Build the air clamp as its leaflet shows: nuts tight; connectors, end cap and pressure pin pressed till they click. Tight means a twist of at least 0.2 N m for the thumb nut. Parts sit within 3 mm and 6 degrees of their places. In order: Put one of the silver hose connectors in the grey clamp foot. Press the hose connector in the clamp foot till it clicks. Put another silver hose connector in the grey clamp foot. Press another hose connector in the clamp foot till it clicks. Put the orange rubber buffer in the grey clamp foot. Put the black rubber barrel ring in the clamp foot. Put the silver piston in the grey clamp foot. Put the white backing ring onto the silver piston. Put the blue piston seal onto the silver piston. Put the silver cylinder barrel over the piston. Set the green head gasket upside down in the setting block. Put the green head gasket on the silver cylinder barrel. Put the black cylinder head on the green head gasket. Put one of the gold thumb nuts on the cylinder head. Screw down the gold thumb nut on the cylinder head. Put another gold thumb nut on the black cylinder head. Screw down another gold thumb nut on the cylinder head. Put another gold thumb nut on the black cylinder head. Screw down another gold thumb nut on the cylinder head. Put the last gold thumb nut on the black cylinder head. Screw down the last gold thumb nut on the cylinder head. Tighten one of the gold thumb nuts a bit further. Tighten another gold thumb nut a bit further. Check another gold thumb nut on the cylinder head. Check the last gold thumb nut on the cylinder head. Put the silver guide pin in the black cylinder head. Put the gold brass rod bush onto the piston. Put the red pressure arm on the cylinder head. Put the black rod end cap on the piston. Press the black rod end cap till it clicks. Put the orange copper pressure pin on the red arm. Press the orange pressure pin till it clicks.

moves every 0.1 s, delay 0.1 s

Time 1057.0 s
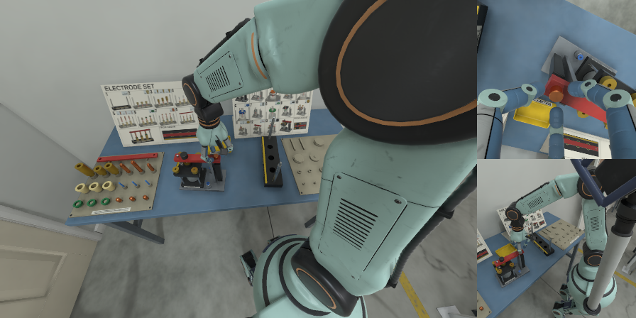C554 R479615336499600500400499504032t500476647i521512647m479512646e530510278 E476554

R500504500
hold
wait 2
Rt500505500i496497500m504498500
hold
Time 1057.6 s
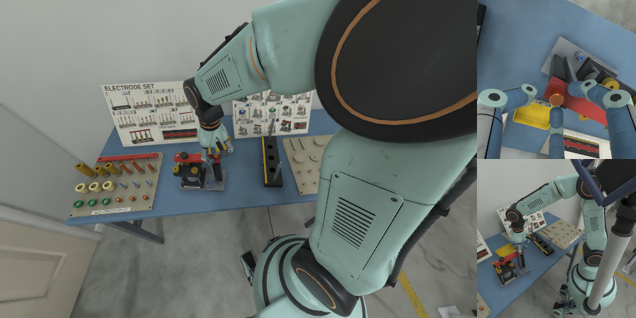C554 R479616336499600500400499504032t500476647i521512647m479512646e530510279 E476554

Rt500505500i496497500
Rt500505500i495498500m504498500
Rt500505500i495498500m504498500
Rt500505500i495498500m504498500
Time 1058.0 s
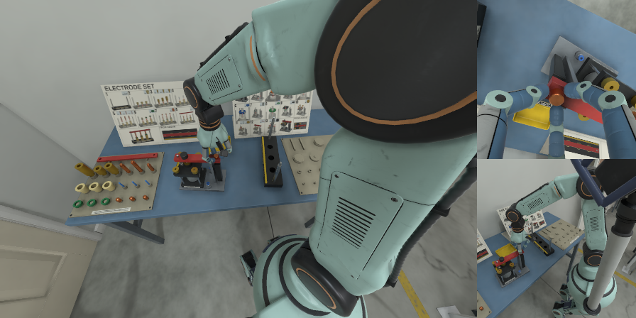C554 R479616336499600500400499504021t500482647i516509647m483510646e530510279 E476554

Rt500505500i495497500m501499500
Rt500500499i498498500m499500500
Rt500503498i496497497m505497498
Rt500506497i492495495m509494496
hold
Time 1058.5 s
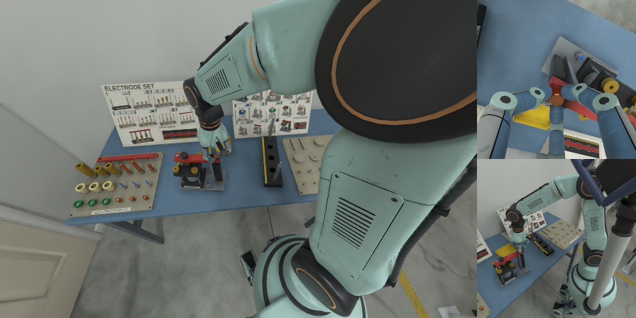C554 R479616336499600500400499504014t500486646i512507647m485509647e530510279 E476554

Ri493496496m508496496
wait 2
R500499500
R500498501
R500497501
hold
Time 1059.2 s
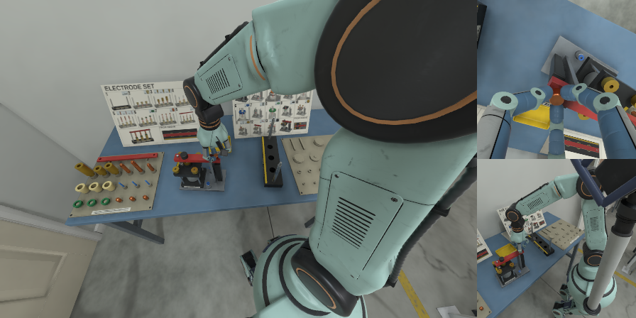C554 R479615336499600500400499504013t500486646i512507647m486508646e530510279 E476554

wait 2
R501500500t500507497i490495495m509494495
R501501500t500508496i489494494m510493494
R500502500
R500503500t500506497i491495495m509494495
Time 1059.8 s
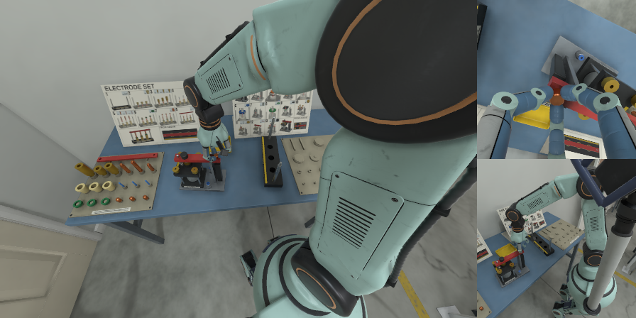C554 R479616336499600500400499504013t500487646i512507646m486508646e530510279 E476554

Rt500505498i493496496m507495496
Ri492496496
Rt500506497i491495495m509494495
Rt500507497i490495495m510494495
Rt500506497i492496496m508495496
Rt500502499i497499499m503498499
R499500501t500499500i501501500m499500500
Rt500496500i503502500m497502500
Rt500495500i504502500m495503500
Rt500484500i514508500m487507500
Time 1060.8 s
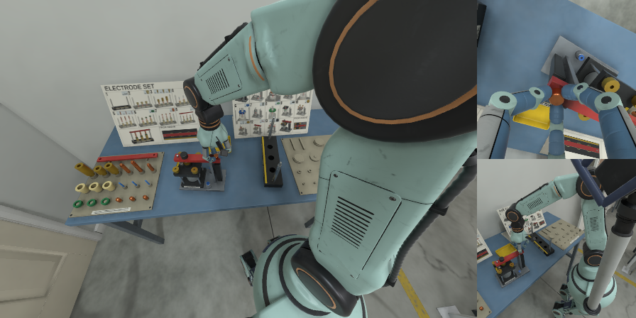C554 R479616336499600500400499504017t500484646i514508647m485509646e529510279 E476554

Rt500487500i512507500m491505500
Ri508505500
Rt500498500m498501500
hold
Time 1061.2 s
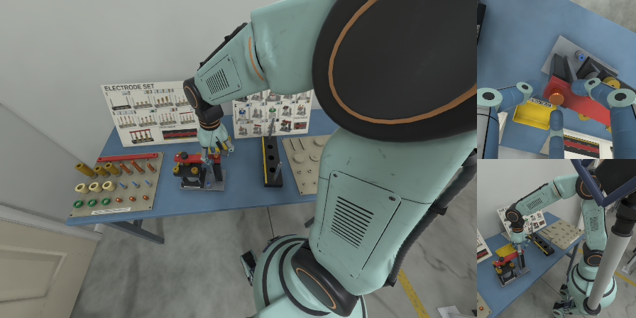C554 R479616336499600500400499504043t500470646i525515646m475515646e529510279 E476554

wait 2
R501499499
hold
R500500500
hold
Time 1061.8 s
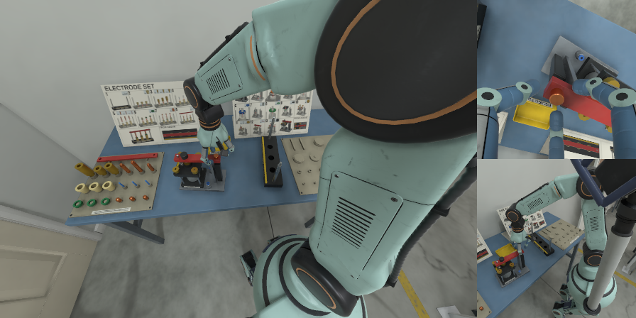C554 R479616336499600500400499504044t500470646i526515647m474515646e530510279 E476554

hold
R500496500
R500491499
R500485499
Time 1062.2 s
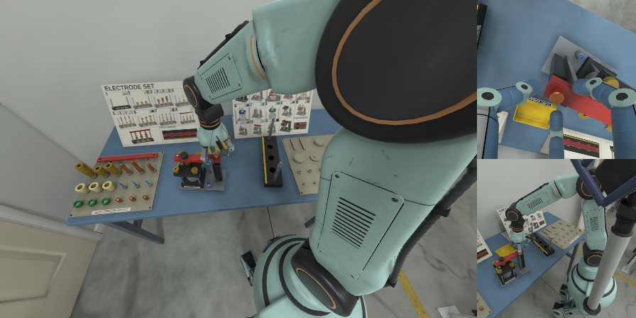C554 R479615336499600500400499504044t500470646i526515647m474515646e530510279 E476554

R501481499
R503478499
R505476498
R510477498
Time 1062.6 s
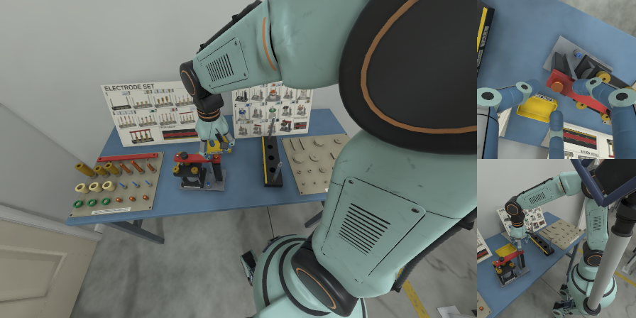C554 R480606335499600500400499504044t500470646i526515647m474515646e532509276 E476554

R515481497
R520483497
R523485497
R521488497
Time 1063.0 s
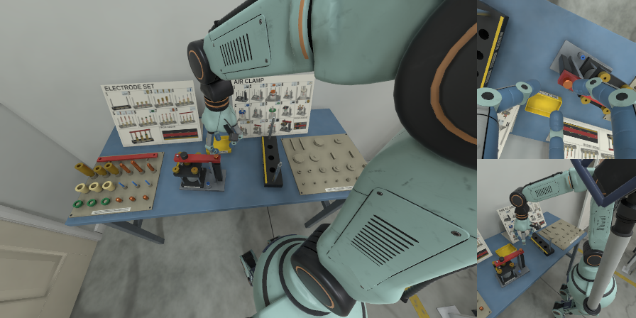C554 R488597334499600501400499504044t500470646i526515647m474515646e539507268 E476554

R518491497
R513493498
R509495498
R504497499
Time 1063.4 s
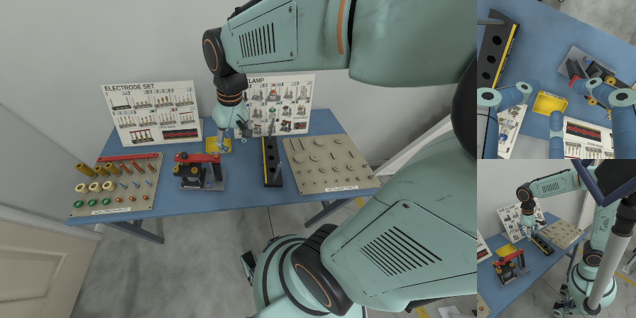C554 R494594333499600500400499504044t500470646i526515647m474515646e542506265 E476554

hold
hold
R500500500
hold
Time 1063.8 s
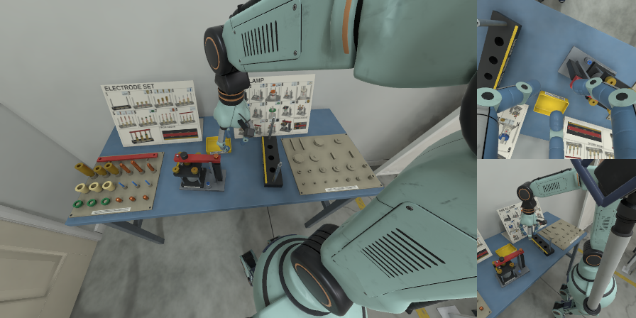C554 R495593333499600500400499504044t500470646i526515647m474515646e543506264 E476554

hold
hold
hold
hold
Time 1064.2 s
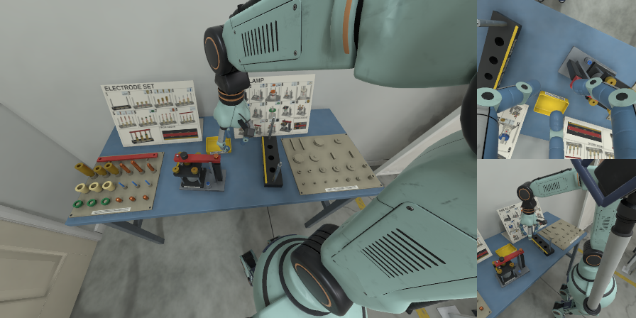C554 R495593333499600500400499504044t500470646i526515647m474515646e543506264 E476554

hold
hold
hold
hold
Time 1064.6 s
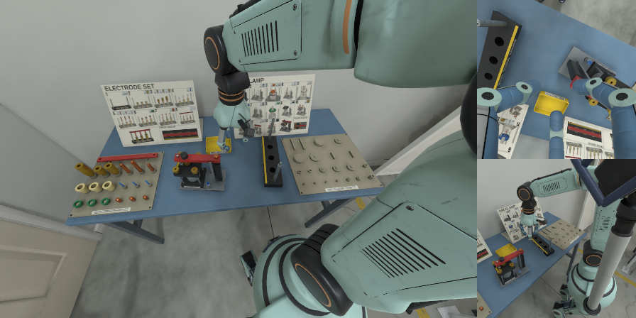C554 R495593333499600500400499504044t500470646i526515647m474515646e543506264 E476554

done
